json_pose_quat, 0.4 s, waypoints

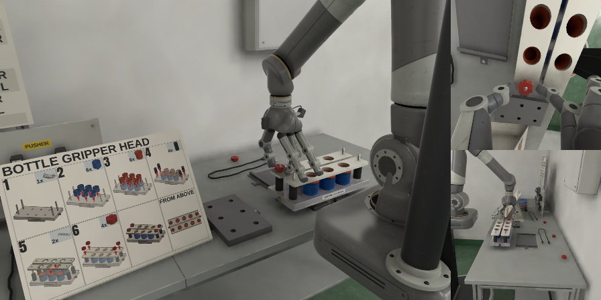R 421 24 131, 0 0 -100, -100 -7 0, 40, tips 0 -33 176, 30 118 163, 0 31 178, -30 118 163. Base. Camera -267 625 524, 80 -48 -36, -53 -85 -4
{"arm": {"position": [0.421, 0.024, 0.131], "rotation": [0.003, 0.733, -0.681, 0.000], "gripper": 0.040, "thumb": [0.000, -0.033, 0.176], "index": [0.030, 0.118, 0.163], "middle": [0.000, 0.031, 0.178], "ring": [-0.030, 0.118, 0.163]}, "base": [0.000, 0.000, 0.000]}

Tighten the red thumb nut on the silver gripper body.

{"arm": {"position": [0.421, 0.023, 0.132], "rotation": [0.001, 0.866, -0.501, -0.001], "index": [0.030, 0.126, 0.156], "ring": [-0.030, 0.125, 0.157]}}
